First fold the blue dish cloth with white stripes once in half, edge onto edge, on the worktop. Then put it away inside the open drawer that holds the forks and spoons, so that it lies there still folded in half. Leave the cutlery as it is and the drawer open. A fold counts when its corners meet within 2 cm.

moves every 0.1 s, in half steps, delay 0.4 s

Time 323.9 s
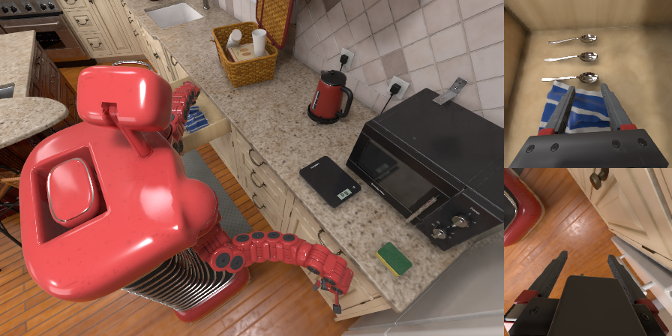C554 R570777292500600500598500479080e528714318 L384758579463579549580500560050e410681501

L498510500
L500512500
L500512500
L500512500
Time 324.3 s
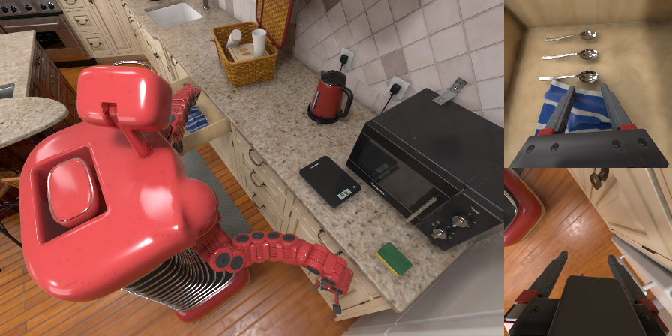C554 R570777292500600500598500479080e528714318 L383761579463579549580500560050e409685501

L498514498
L498514498
L498500500
L498500498
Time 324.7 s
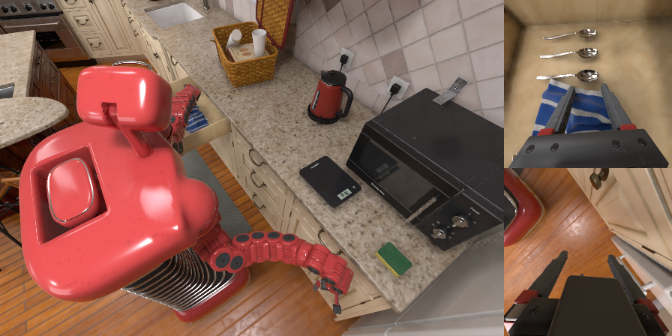C554 R570777292500600500598500479080e528714318 L384763580463579549580500560050e409687501

hold
hold
hold
hold
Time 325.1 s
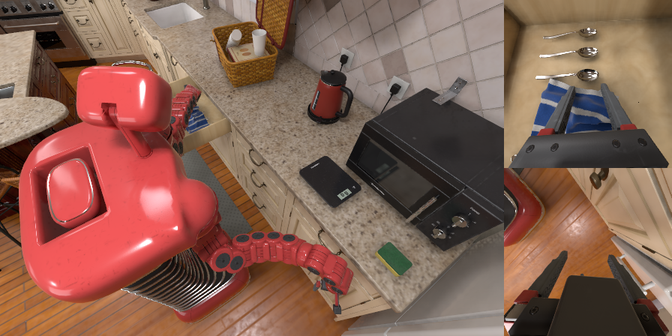C554 R570777292500600500598500479080e528714318 L384763579463579550580500560050e409688500

hold
L498502500
L496504500
L496504502
L496506502
hold
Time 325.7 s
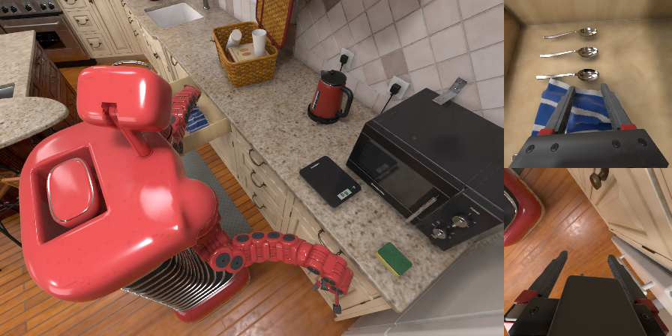C554 R570777292500600500598500479080e528714318 L384763579463579549580500560050e409687501

L496504500
hold
hold
hold
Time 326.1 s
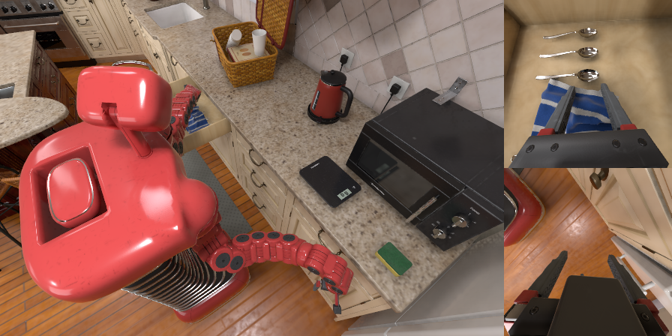C554 R570777292500600500598500479080e528714318 L383763579463579549580500560050e409688500

hold
L496506500498500500500
L496506500498500502503
hold
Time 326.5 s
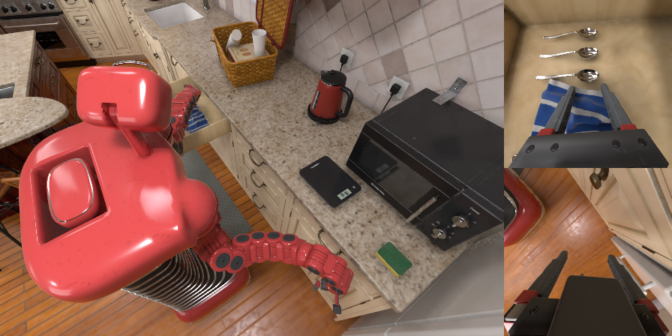C554 R570777292500600500598500479080e528714318 L383763580463579549580500560050e409689500

L494506499500500500506
L494506497
L492506497498500500504
L492506497
L492506497498500500503
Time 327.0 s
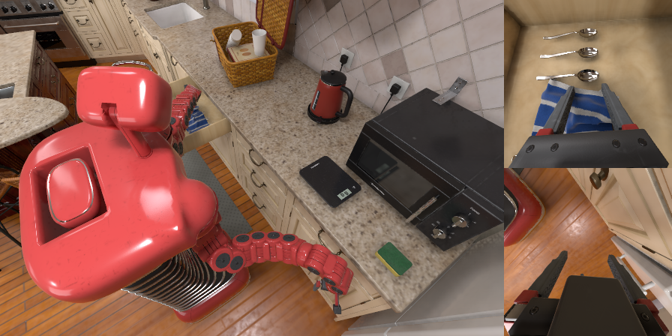C554 R570777292500600500598500479080e528714318 L383763580463579549580501560053e409690500

L491506495
L491506495498498500504
hold
L494506497498500500503
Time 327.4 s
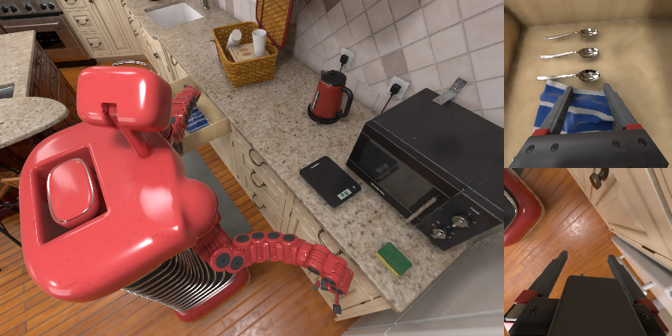C554 R570777292500600500598500479080e528714318 L383763579463578549580501560060e409689500

L491508495
L491508495500500500504
hold
L492508497498498500503
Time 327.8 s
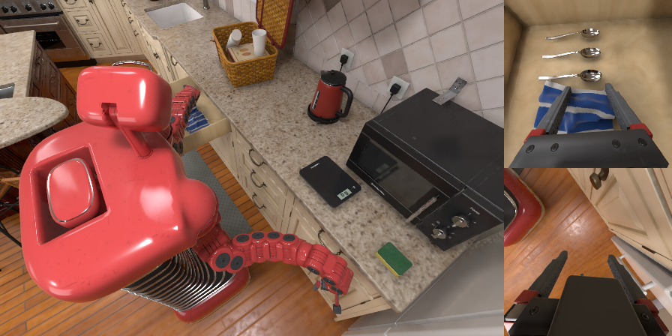C554 R570777292500600500598500479080e528714318 L382763579462579549580501560066e409688501

L491506495
L489508495498500500504
hold
L491506495
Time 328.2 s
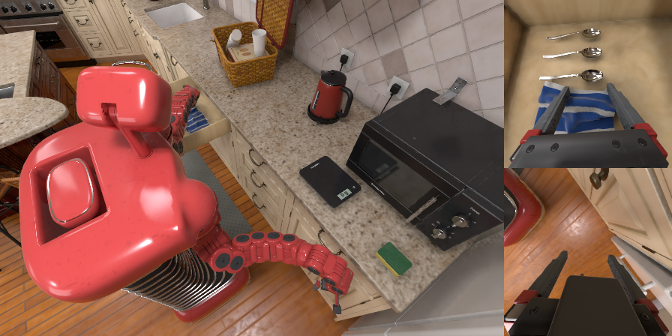C554 R570777292500600500598500479080e528714318 L382763579463578550580500560073e408686501

hold
L492508497
hold
hold
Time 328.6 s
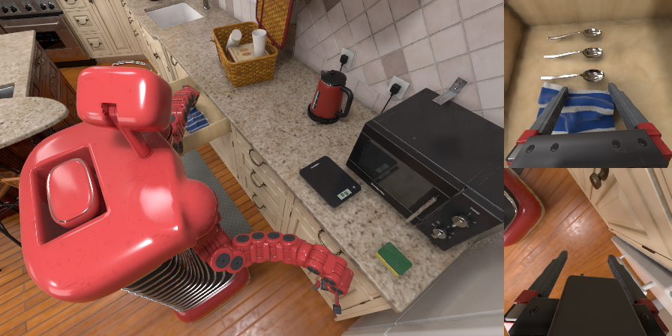C554 R570777292500600500598500479080e528714318 L381763578463578550580500560079e408685501

hold
L496498498498498498500
L494496497496498498500
L494490499496498498500
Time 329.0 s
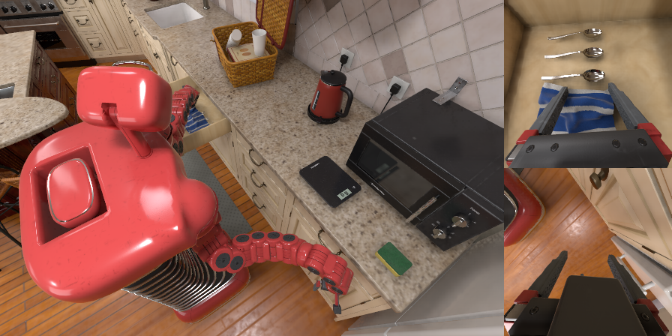C554 R570777292500600500598500479080e528714318 L381763578463578550580500560079e408685501

L494486499
L496482498498498498500
L498480496
L499480494498500498500
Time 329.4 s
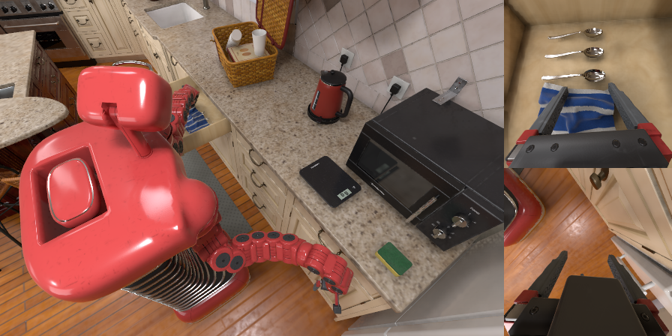C554 R570777292500600500598500479080e528714318 L380763578463579549580501560079e408684501

L499478492496502496500
L501474490493502495500
L503470490493504493500
L505476487491504493500
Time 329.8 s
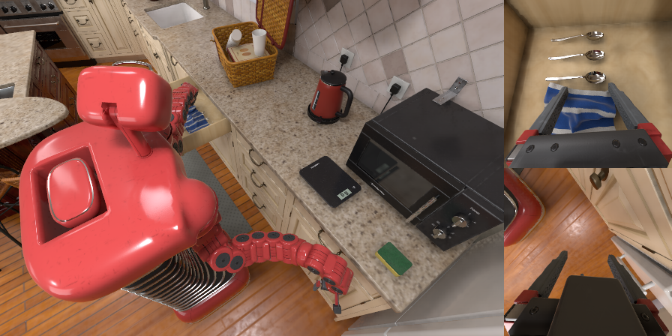C554 R570776292500600500598500479080e528714318 L380760577463580548579501561079e407682501

L504482483491504493500
L504486483491504493500
L504486483491504493500
L502488484491504495500
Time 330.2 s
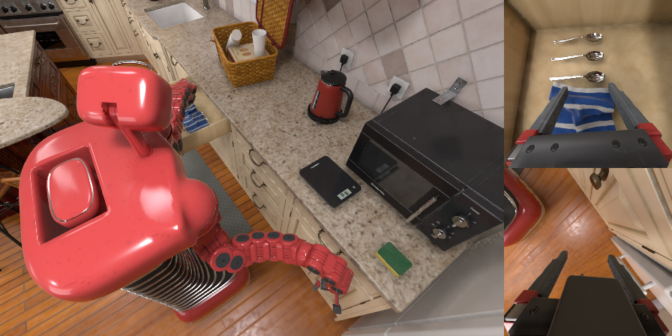C554 R570776292500600500598500479080e528714318 L381755576466582546581500559079e406675501

L504492481491504495500
L504496479491504493500
L504498479491504493500
L502498484
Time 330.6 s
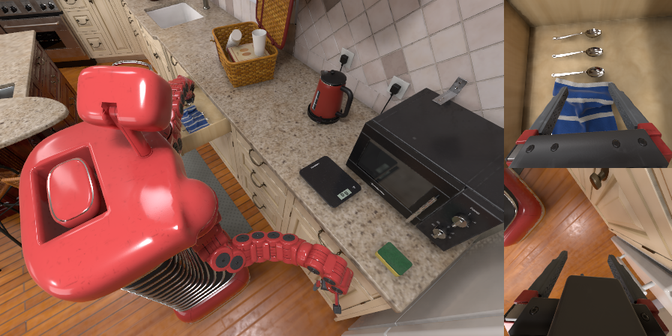C554 R570777292500600500598500479080e528714318 L382753573470585543582500557079e405670501

hold
hold
hold
hold
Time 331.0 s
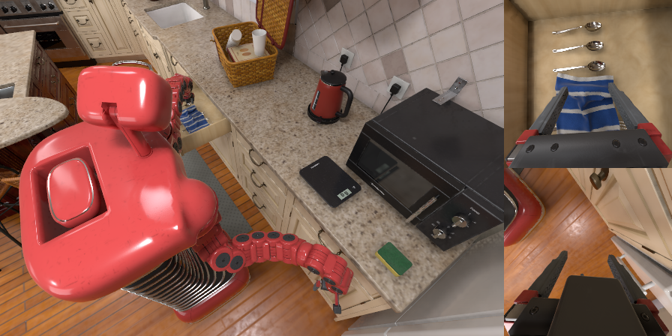C554 R570777292500600500598500479080e528714318 L383752569474588539583500555079e404666500

L498500502
hold
hold
Le494508499
hold
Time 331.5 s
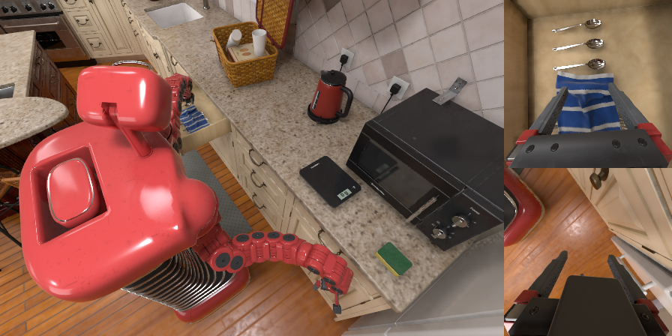C554 R570777292500600500598500479080e528714318 L383752569475589538584500555079e403665500

Le487512495
L498502498
Le487516493
L496502498e485520492
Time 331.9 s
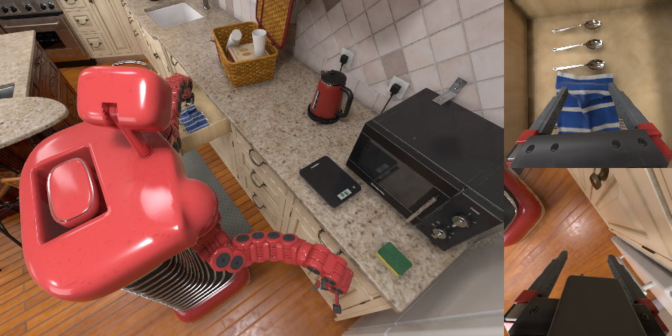C554 R570777292500600500598500479080e528714318 L383752569474589538583500555079e403665500

Le483522490
Le485524492
Le485526492
L500504500e485532492
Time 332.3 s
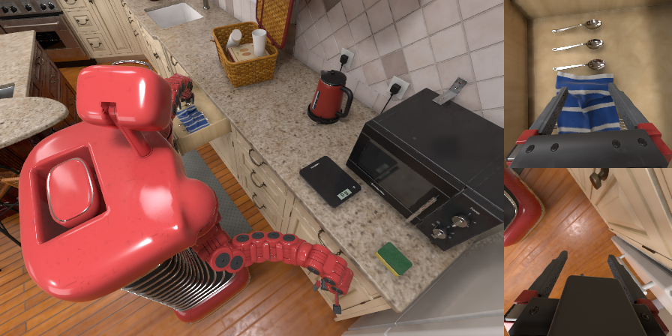C554 R570777292500600500598500479080e528713318 L383752569474589538584501555079e401667499

Le487536489
Le483540490
Le486550485
Re498500500 L498502498e486556485
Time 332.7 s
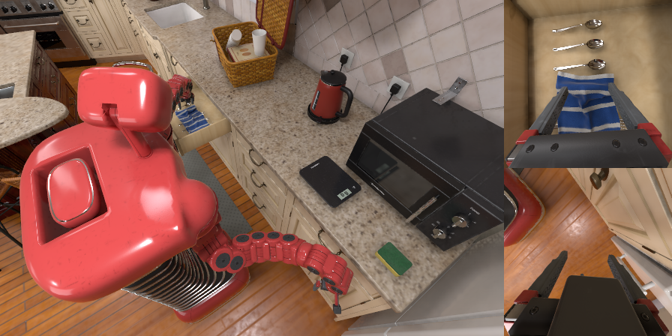C554 R570777292500600500598500479080e528714318 L383752569474589538583501555079e399670497

Re498500500 L500498502e495556489
Re500500498 L498502498e497560488
L499498492502494498500e502544486
L504496485502490496500
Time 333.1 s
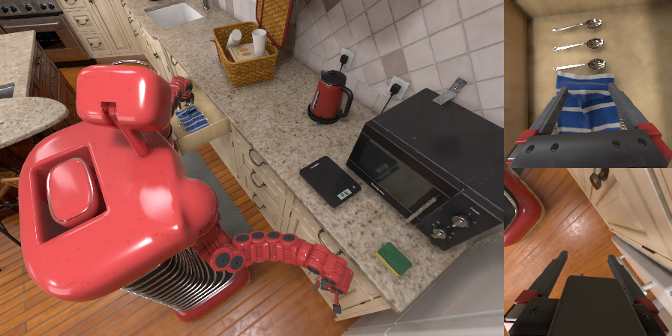C554 R570776292500600500598500479080e528713318 L383752569474589538584500555079e396675496

L508488481505484493500
L512488479505480491500
L515484476507478489500
L517482474505476489500
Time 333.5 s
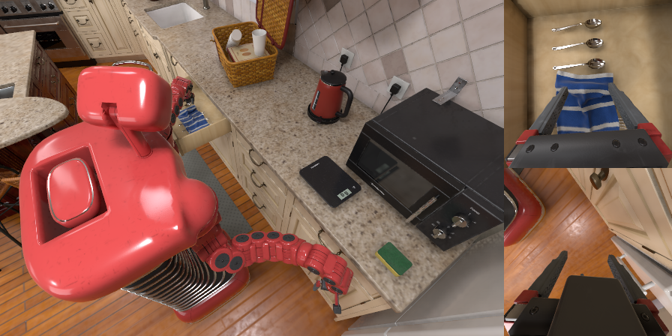C554 R570776292500600500598500479080e528713318 L384751569474589538583500556079e395684494

L521482473507474487500e528528479
L523482471507472487500e538530480
L523482469507470487500e542530477
L526484463507468487500e552528478
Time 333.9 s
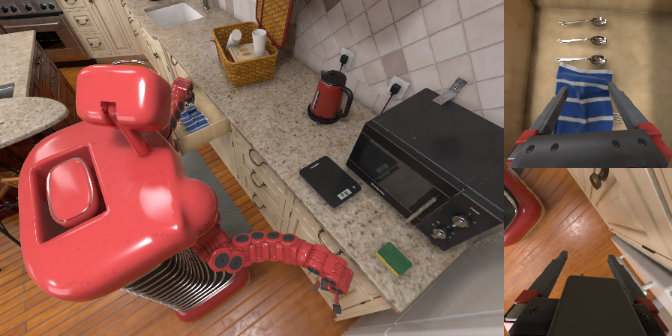C554 R570777292500600500598500479080e528713318 L386749565475589538576494565079e396688490

L526482463506466485500e562530479
L530482460506466485500e572530482
L530484460506464485500e577528483
L531486456506464485500e572520480
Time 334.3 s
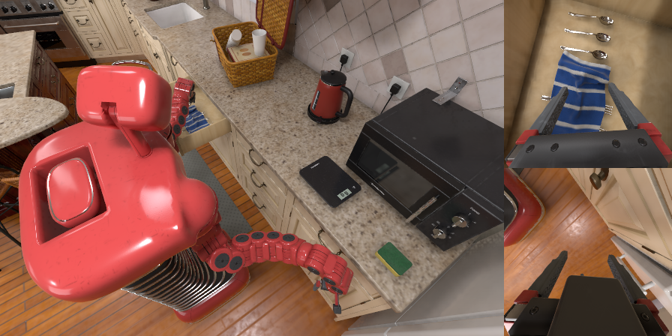C554 R570777292500600500598500479080e528713318 L390745560475589539563485576079e401692485

L531484456508462485500
L529484454506462485500
L529484454508462485500
L531488454506462485500
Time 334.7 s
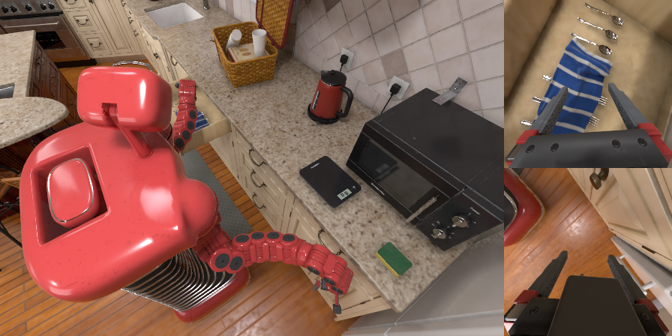C554 R570777292500600500598500479080e528713318 L395742553476589538545475586079e412697482

L531490456506462485500
L534490460506462485500
L532490462507462487500
L530492464507464487500
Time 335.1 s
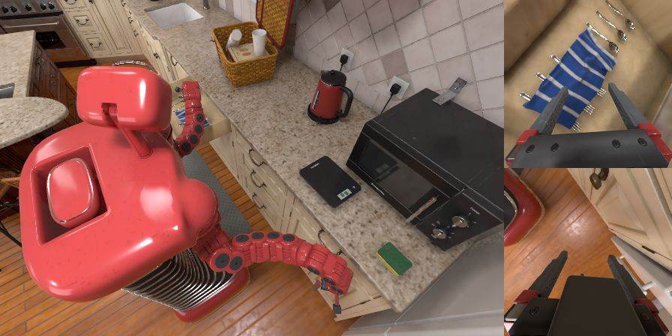C554 R570777292500600500598500479080e528713318 L400739545477590538523467592079e423699477

L528492465507464487500
L528492463509466487500
L528494463507468487500
L526494465507470487500
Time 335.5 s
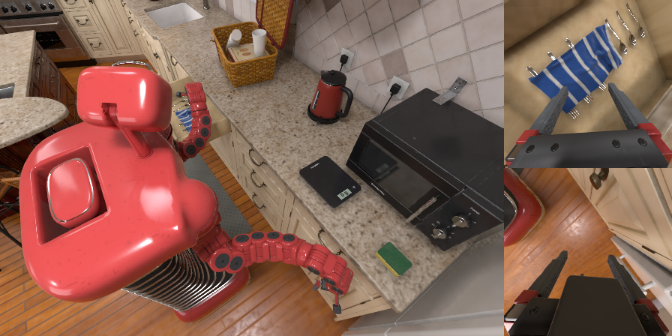C554 R570777292500600500598500479080e528713318 L405738538477590537499462593079e432699472

L523494469505470489500
L523496471505472489500
L521496473505474491500
L519496476505478491500e530494477
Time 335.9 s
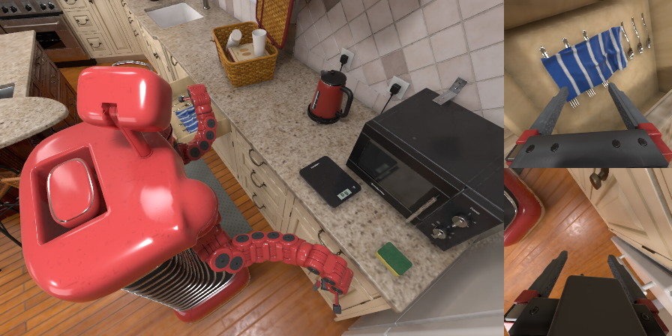C554 R570777292500600500598500479080e528713318 L410737531477590537477459588079e439700468

L516496478503480492500
L514496478503482492500
L508498485
L503498492502492498500
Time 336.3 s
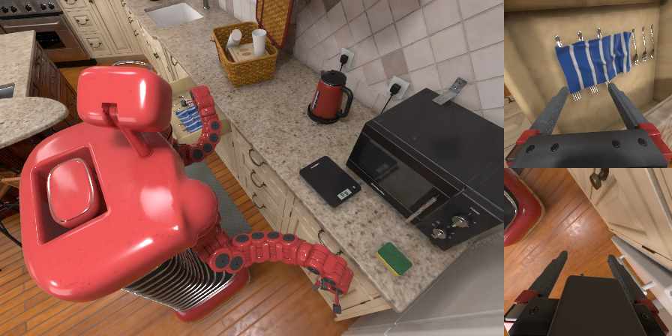C554 R570777292500600500598500479080e528713318 L414736527477590536462458582079e445700464

L500500498
hold
hold
hold
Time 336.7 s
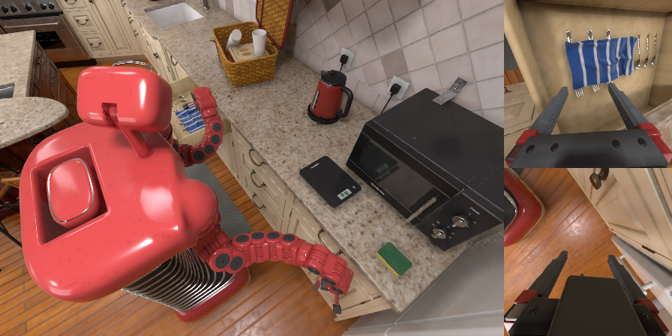C554 R570777292500600500598500479080e528713318 L416735523478591536452458577079e448699461

R498496500 L498498500
R498490500e502496500 L498492500e500490502
R498478500e502484500 L498480500e500478502
R498466500e502470500 L496468500e500468500
R498454500e500458498 L496456500e500456502
R498444500e502450500 L498446500e500450502
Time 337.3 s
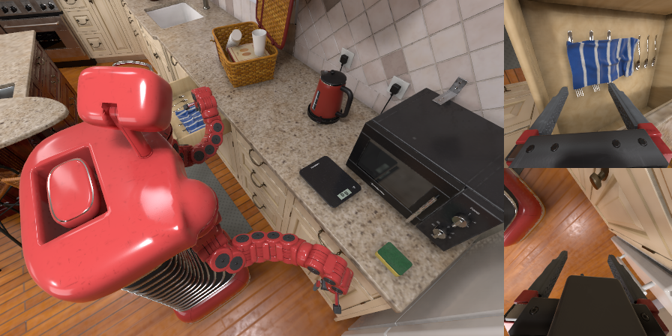C554 R570777292500600500598500479080e528713318 L417735523477591536451458576079e449699461

R496442500e502450500 L498444500e502450504
R498440500e502448500 L498444500e500448504
R498448500e502452498 L498450502e500452502
R498452500e502454498 L496454500e500454500
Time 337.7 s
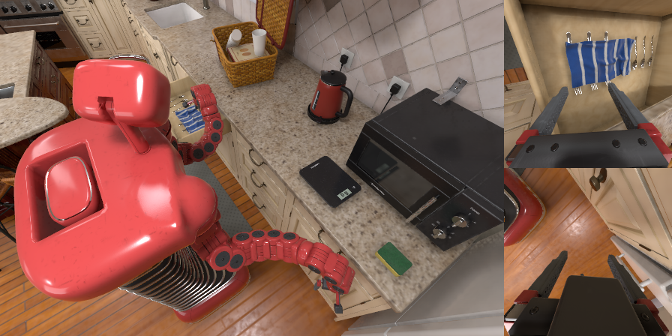C554 R570773292500600500598500479080e528709318 L417732523477591536451458576079e449694461

R498450500e500452498 L498454500e502452498
R498444500e502448500 L498446500e500448500
R498448500e502452500 L498450500e500450502
R496446500e500450500 L496448500e500450502
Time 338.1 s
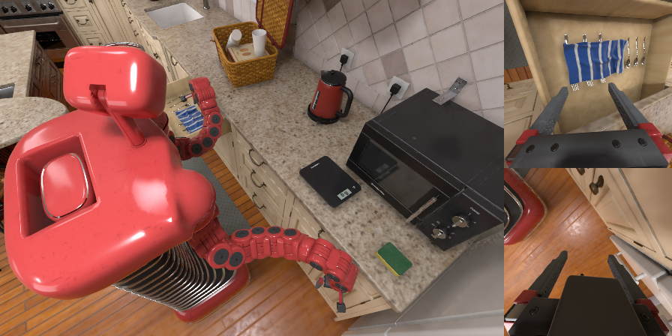C554 R570762292500600500598500479080e528700318 L417721523477591536451458576079e449685461

R498448500e500450498 L496452500e500452500
R498452500e500452498 L498454500e502454500
R498450500e500452498 L498452500e502450500
R496446502e500448498 L498448500e502446502
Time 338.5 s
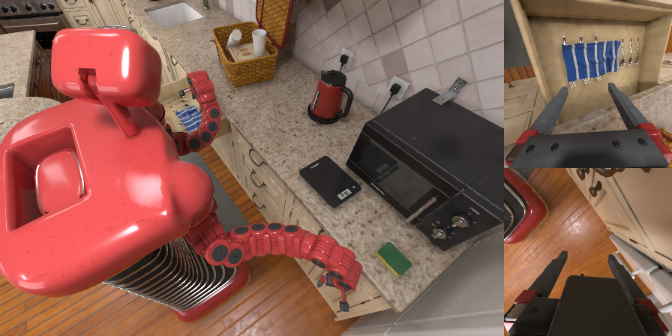C554 R570754292500600500598500479080e528692318 L417713523477591536451458576079e449677461

R496446500e500448498 L496448500e502450500
R496446500e500450498 L496448500e502450502
R498446500e502450498 L498448500e502450500
R498446502e502448498 L498448502e502446498
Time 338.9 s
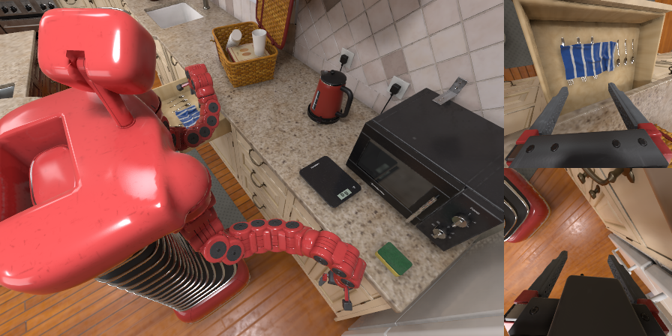C554 R570746292500600500598500479080e528684318 L417705523477591536451458576079e449668461

R498442500e502446498 L498446500e502446500
R498442500e502446498 L496446500e500446500
R496446500e502450498 L496448500e500448502
R496454500e502458500 L496454500e500454502
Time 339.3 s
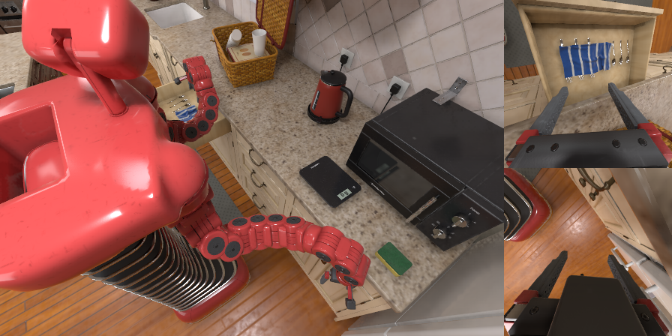C554 R570737292500600500598500479080e528675318 L417696523477591536451458576079e449660461

R496454500e500456498 L498456500e502456502
R498454500e500454498 L498458500e502456498
R498460500e500458496 L498464500e502458496
R498472500e500470496 L496474500e502470496
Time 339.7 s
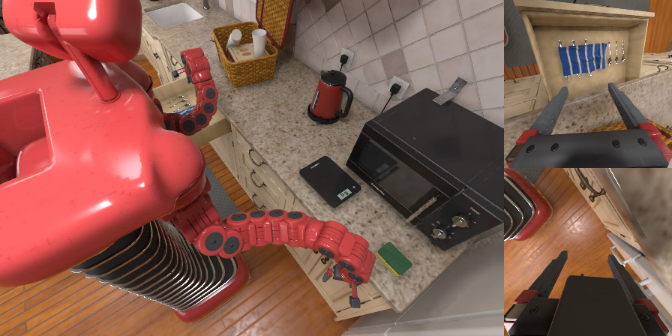C554 R570728292500600500598500479080e528666318 L417687523477591536451458576079e449651461

hold
hold
hold
hold
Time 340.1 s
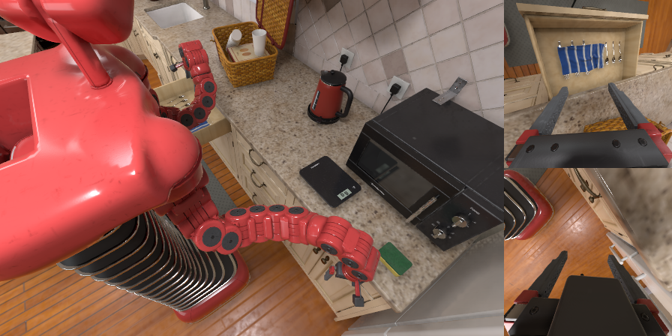C554 R570721292500600500598500479080e528658318 L417680523477591536451458576079e449643461

hold
R496496500
hold
hold
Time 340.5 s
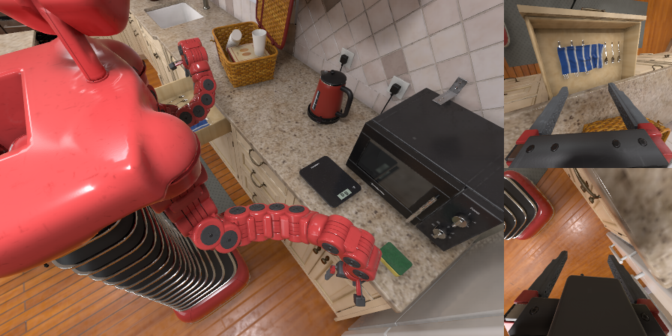C554 R570719292500600500598500479080e528656318 L417678523477591536451458576079e449641461

hold
hold
hold
hold
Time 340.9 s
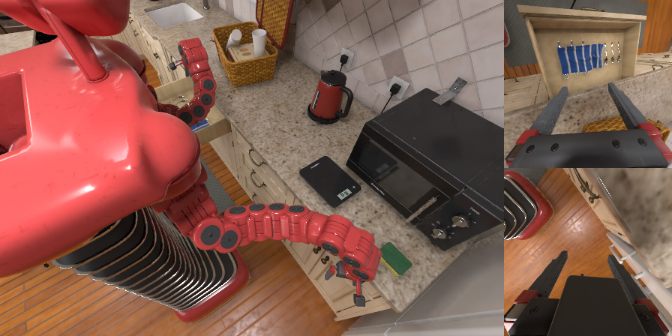C554 R570719292500600500598500479080e528656318 L417678523477591536451458576079e449641461

hold
